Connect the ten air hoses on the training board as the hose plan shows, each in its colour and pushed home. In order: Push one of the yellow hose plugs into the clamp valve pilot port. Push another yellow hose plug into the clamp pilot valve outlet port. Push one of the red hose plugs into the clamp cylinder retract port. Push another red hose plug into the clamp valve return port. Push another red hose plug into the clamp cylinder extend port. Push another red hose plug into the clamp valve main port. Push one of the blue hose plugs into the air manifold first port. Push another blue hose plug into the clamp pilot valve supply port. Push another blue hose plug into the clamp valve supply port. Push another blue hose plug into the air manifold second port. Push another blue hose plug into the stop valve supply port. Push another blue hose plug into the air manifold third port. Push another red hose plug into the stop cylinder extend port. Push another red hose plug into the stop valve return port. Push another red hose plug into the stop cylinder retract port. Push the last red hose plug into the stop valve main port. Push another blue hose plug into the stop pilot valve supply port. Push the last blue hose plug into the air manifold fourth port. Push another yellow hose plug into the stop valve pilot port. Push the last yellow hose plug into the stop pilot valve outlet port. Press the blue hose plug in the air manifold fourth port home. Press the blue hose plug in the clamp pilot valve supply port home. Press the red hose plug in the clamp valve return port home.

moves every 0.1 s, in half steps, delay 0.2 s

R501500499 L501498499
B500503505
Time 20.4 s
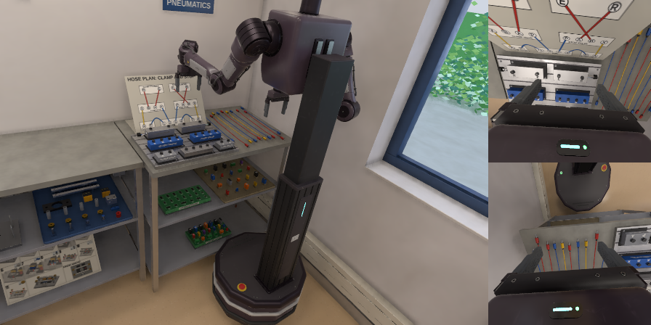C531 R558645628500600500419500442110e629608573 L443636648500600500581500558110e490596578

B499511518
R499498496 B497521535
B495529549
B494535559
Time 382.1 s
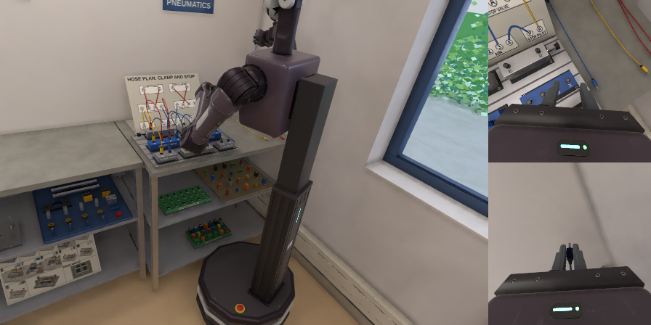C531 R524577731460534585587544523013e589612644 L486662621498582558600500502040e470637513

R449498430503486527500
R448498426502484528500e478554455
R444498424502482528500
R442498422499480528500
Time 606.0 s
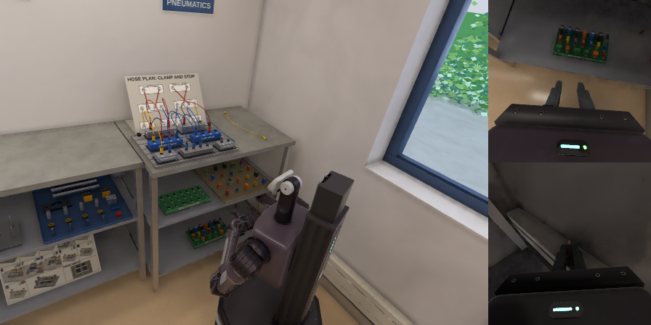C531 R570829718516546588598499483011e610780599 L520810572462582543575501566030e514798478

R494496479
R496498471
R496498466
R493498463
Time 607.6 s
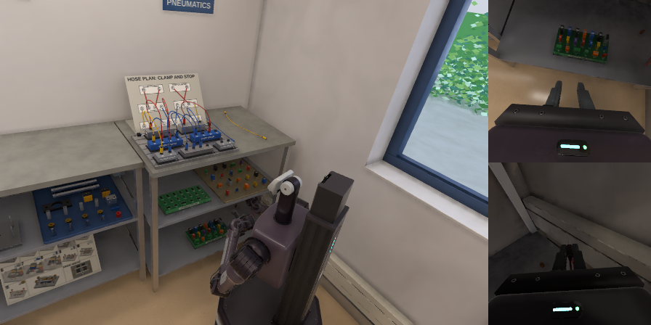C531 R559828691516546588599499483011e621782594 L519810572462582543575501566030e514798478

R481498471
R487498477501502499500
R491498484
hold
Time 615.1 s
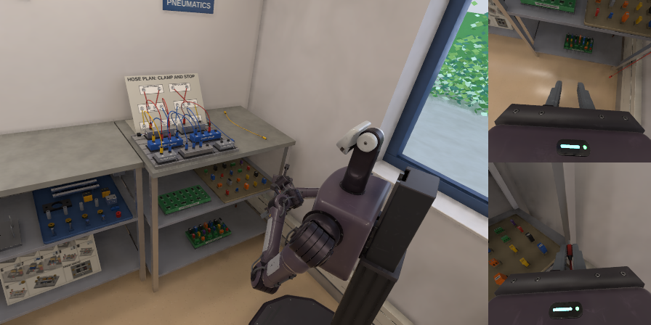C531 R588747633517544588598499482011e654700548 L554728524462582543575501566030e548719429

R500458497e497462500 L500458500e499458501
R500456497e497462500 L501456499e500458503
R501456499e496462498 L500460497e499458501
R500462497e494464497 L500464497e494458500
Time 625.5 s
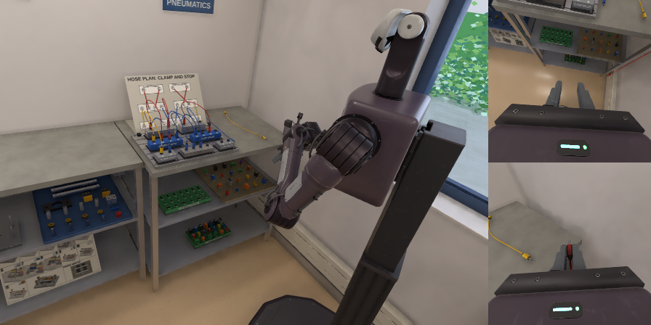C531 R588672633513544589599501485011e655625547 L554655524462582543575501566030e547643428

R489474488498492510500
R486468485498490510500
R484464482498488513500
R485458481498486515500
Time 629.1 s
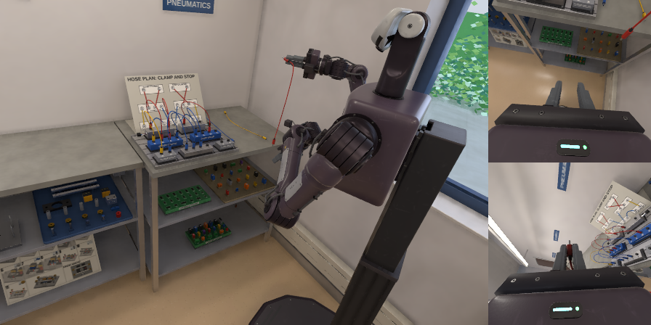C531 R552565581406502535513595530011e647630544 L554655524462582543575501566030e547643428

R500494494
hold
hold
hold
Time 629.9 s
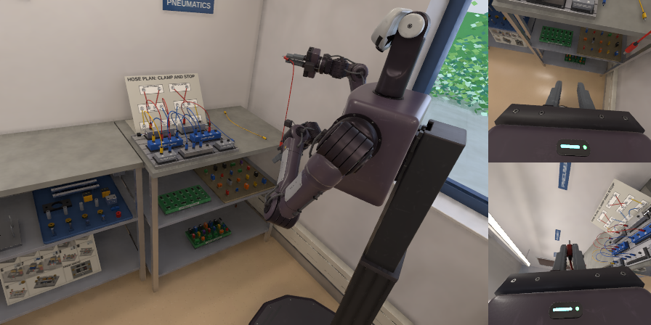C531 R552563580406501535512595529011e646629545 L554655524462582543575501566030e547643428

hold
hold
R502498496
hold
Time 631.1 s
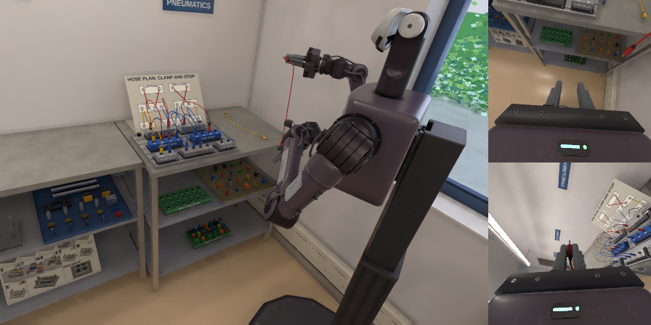C531 R552564580406501535512595529011e646630545 L554655524462582543575501566030e547643428

hold
hold
hold
hold
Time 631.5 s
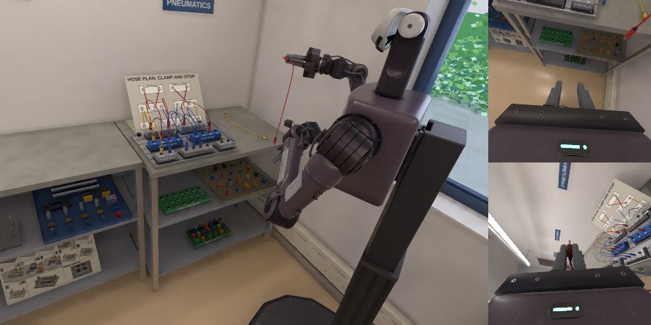C531 R552564580406501535512595529011e646630545 L554655524462582543575501566030e547643428

hold
hold
hold
hold
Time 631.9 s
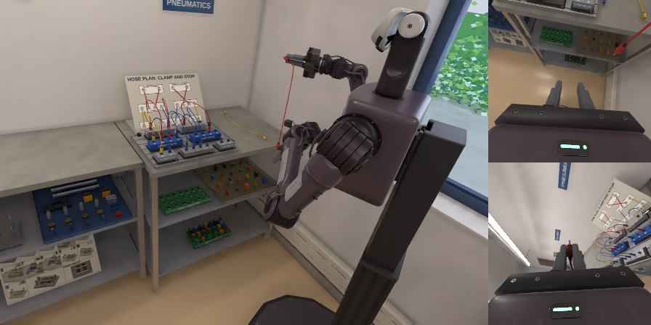C531 R552564580406501535512595529011e646630545 L554655524462582543575501566030e547643428

hold
hold
hold
hold
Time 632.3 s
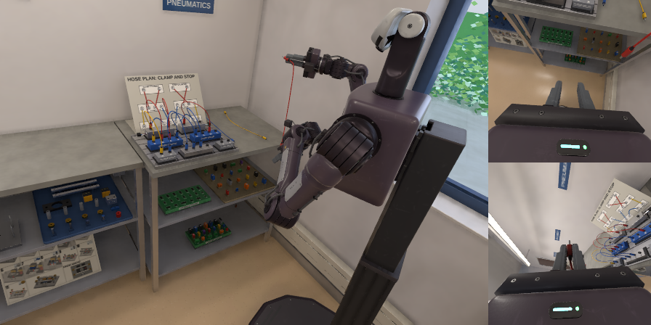C531 R552564580406501535512595529011e646630545 L554655524462582543575501566030e547643428

hold
hold
hold
hold
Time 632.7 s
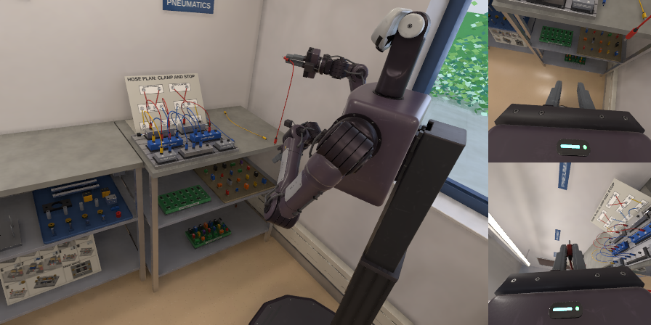C531 R552564580406501535512595529011e646630545 L554655524462582543575501566030e547643428

hold
hold
hold
hold
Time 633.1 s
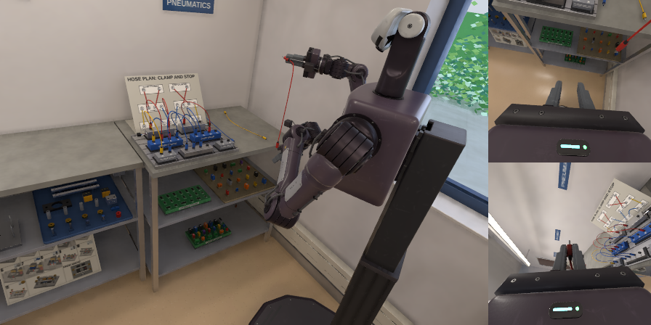C531 R552564580406501535512595529011e646630545 L554655524462582543575501566030e547643428

hold
hold
hold
hold
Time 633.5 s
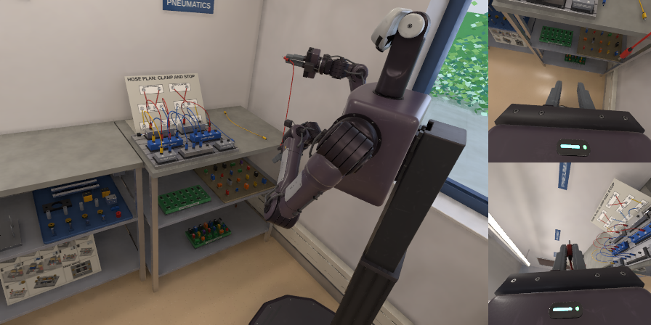C531 R552564580406501535512595529011e646630545 L554655524462582543575501566030e547643428

hold
hold
hold
hold
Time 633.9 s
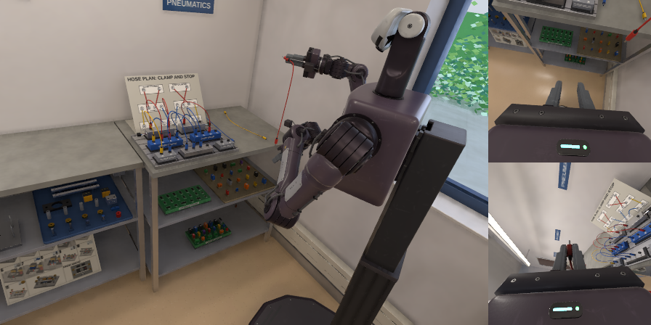C531 R552564580406501535512595529011e646630545 L554655524462582543575501566030e547643428

hold
hold
hold
hold
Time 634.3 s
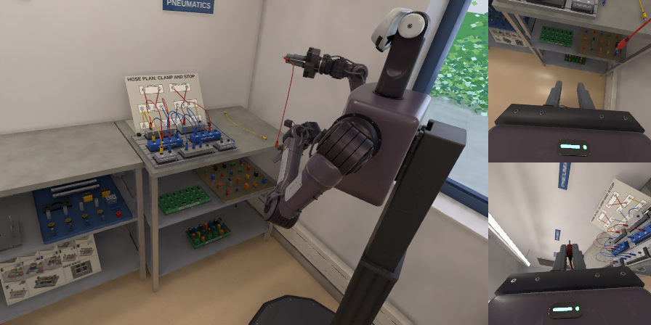C531 R552564580406501535512595529011e646630545 L554655524462582543575501566030e547643428

hold
hold
hold
hold
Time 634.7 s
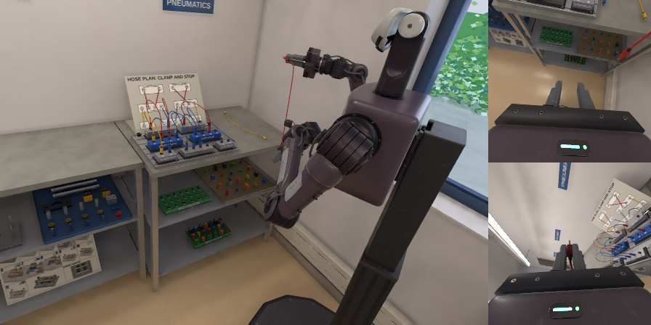C531 R552564580406501535512595529011e646630545 L554655524462582543575501566030e547643428

hold
hold
hold
hold
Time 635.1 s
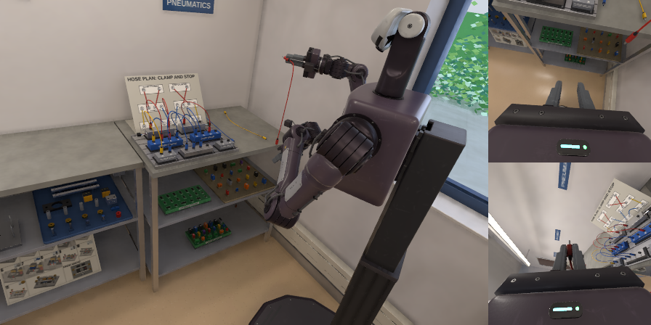C531 R552564580406501535512595529011e646630545 L554655524462582543575501566030e547643428

hold
hold
hold
hold
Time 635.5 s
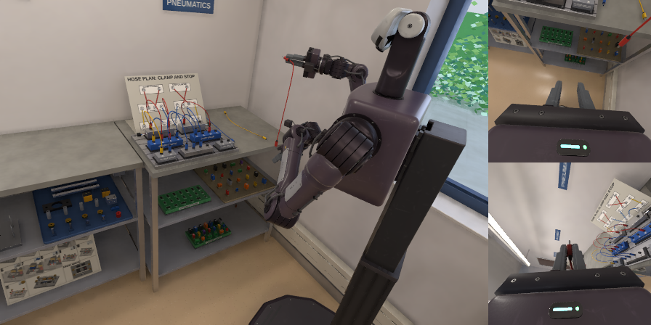C531 R552564580406501535512595529011e646630545 L554655524462582543575501566030e547643428

hold
hold
hold
hold
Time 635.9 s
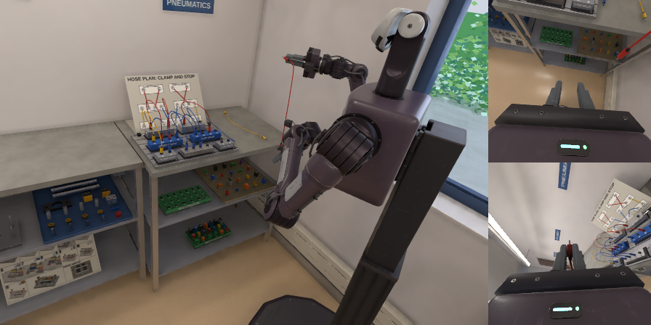C531 R552564580406501535512595529011e646630545 L554655524462582543575501566030e547643428

hold
hold
hold
hold
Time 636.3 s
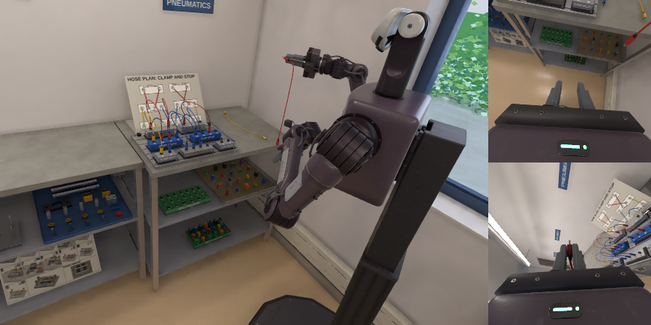C531 R552564580406501535512595529011e646630545 L554655524462582543575501566030e547643428

hold
hold
hold
hold
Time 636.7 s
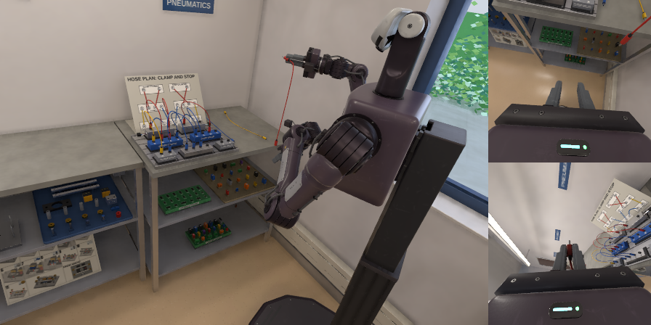C531 R552564580406501535512595529011e646630545 L554655524462582543575501566030e547643428

hold
hold
hold
hold
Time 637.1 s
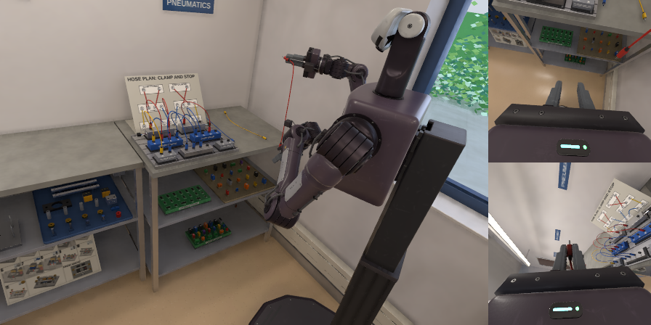C531 R552564580406501535512595529011e646630545 L554655524462582543575501566030e547643428

hold
hold
hold
hold
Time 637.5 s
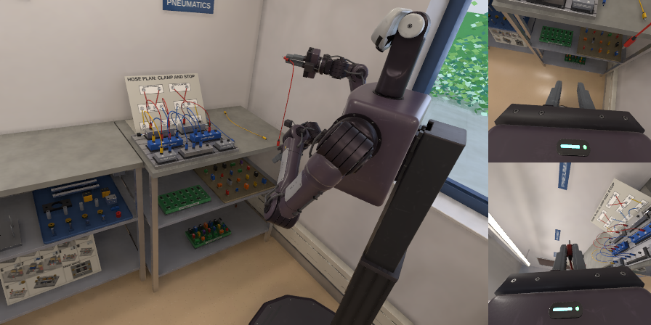C531 R552564580406501535512595529011e646630545 L554655524462582543575501566030e547643428

hold
B501500500
B504499500
B509497500
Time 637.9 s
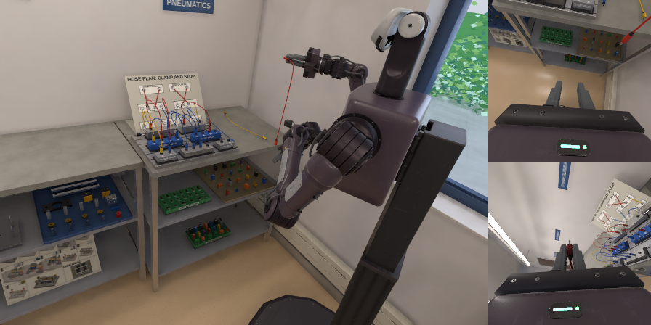C531 R552564580406501535512595529011e646630545 L554655524462582543575501566030e547643428

B516494500
B522492500
B528491500
B533489500
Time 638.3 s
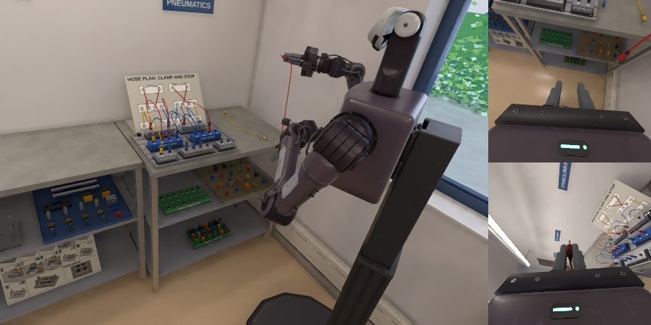C531 R549563584406501535512595529011e644630548 L551655528461582543575501566030e544643432

B538487500
B543486500
B547485500
B549483500
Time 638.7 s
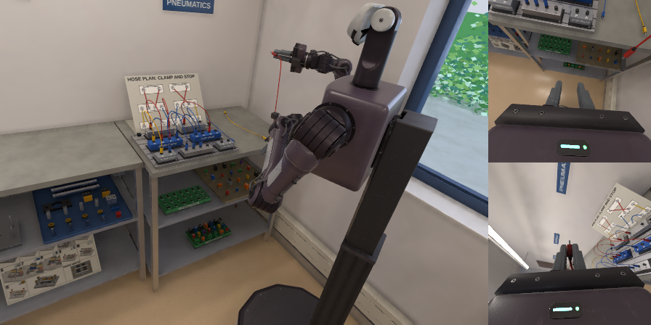C531 R539564597406501535512595529011e635630560 L541655541462582543575501566030e535643444

B551482500
B554482500
B555482500
B555482500
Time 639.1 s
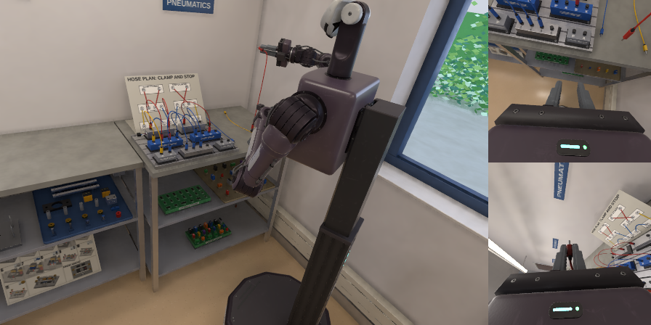C531 R525564616406501535512595529011e621630579 L527655560462582543575501566030e522643462

B555482500
B554482500
B553482500
B550483500
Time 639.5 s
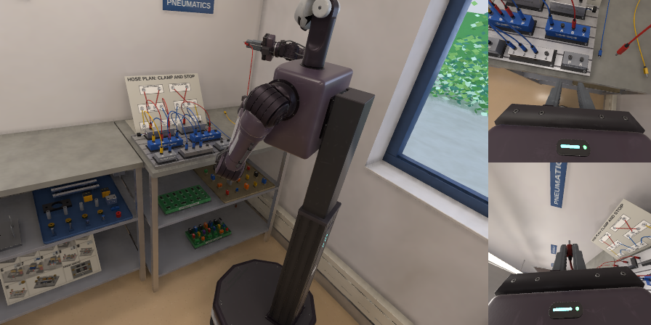C531 R509564637406501535512595529011e605630599 L511655581462582543575501566030e506643482

B547484500
B543486500
B538487500
B533489500
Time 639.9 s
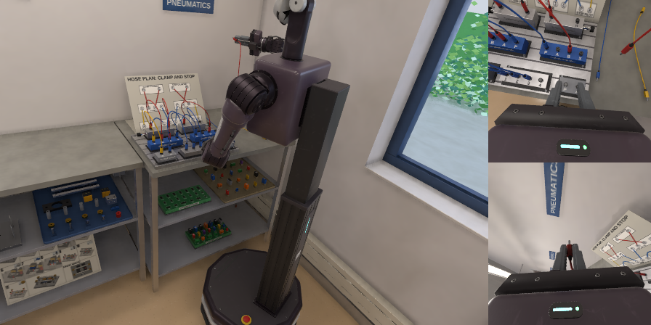C531 R495564655406501535512595529011e591630618 L498655599462582543575501566030e492643501

B529490500
B523492500
B517494500
B511497500
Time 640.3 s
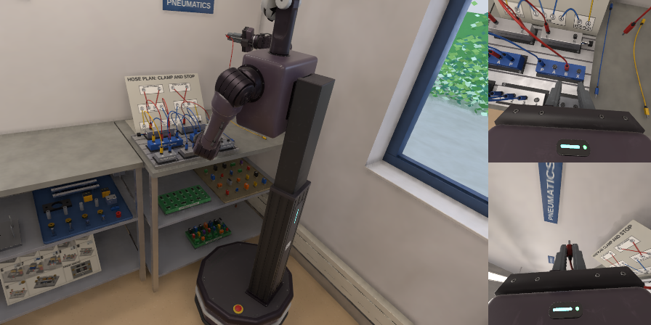C531 R486564667406501535512595529011e582630631 L489655611462582543575501566030e482643514

hold
hold
hold
hold
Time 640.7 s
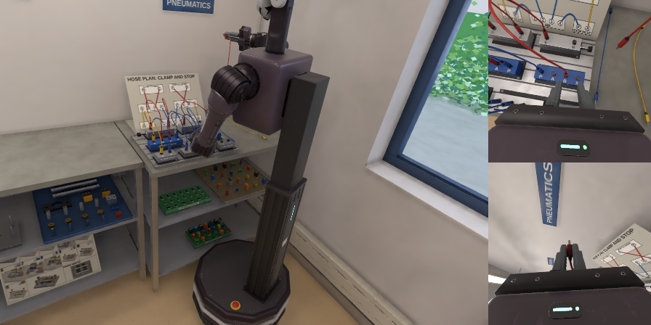C531 R483564670406501535512595529011e578630635 L486655614462582543575501566030e479643518

hold
hold
hold
hold
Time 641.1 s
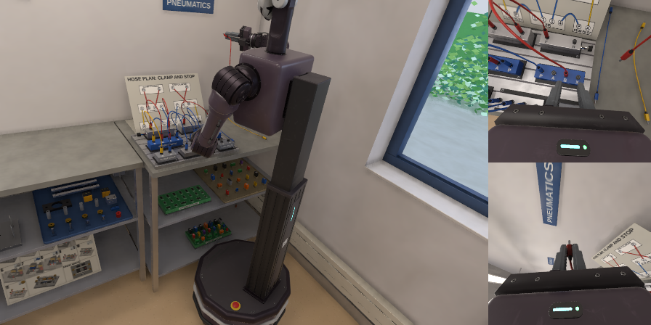C531 R484564670406501535512595529011e578630635 L486655614462582543575501566030e479643518

hold
hold
hold
hold
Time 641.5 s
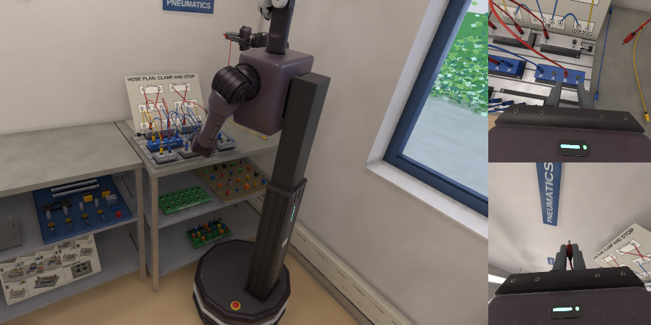C531 R484564670406501535512595529011e578630635 L486655614462582543575501566030e479643518

hold
hold
hold
hold
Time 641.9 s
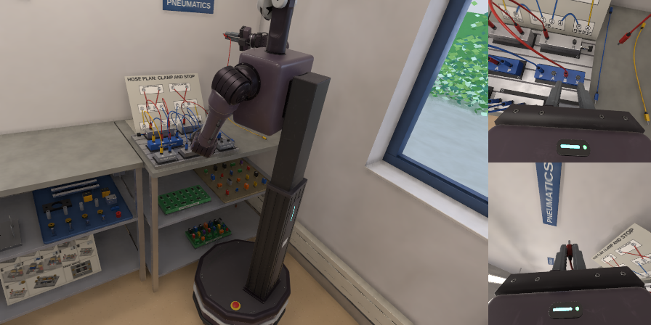C531 R484564670406501535512595529011e578630635 L486655614462582543575501566030e479643518

hold
hold
hold
hold
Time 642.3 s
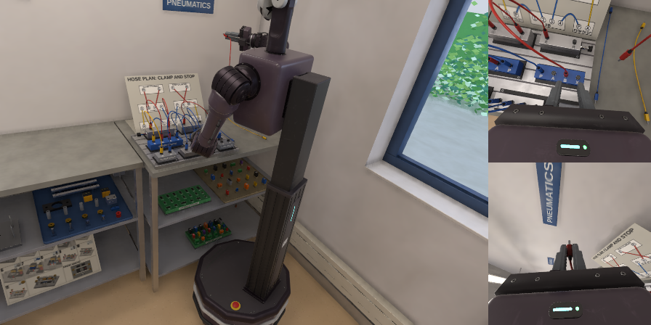C531 R484564670406501535512595529011e578630635 L486655614462582543575501566030e479643518

hold
hold
hold
hold
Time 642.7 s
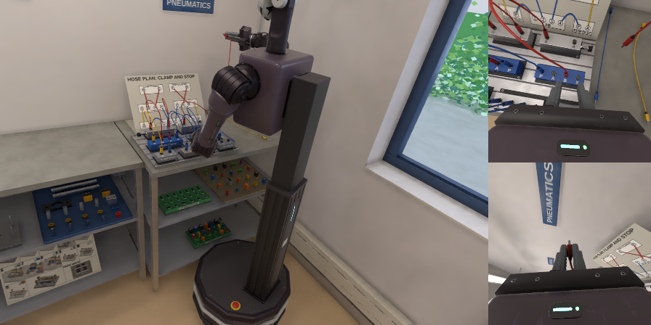C531 R484564670406501535512595529011e578630635 L486655614462582543575501566030e479643518

hold
hold
hold
hold
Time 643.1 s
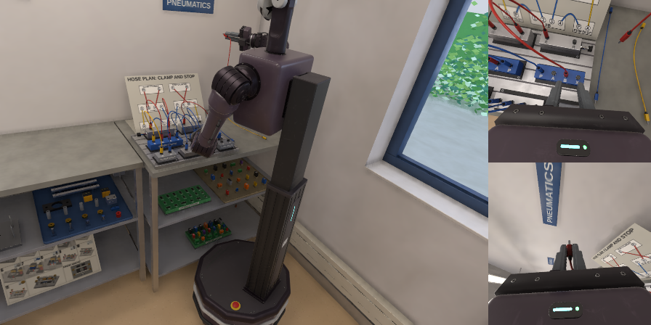C531 R484564670406501535512595529011e578630635 L486655614462582543575501566030e479643518

hold
hold
hold
hold
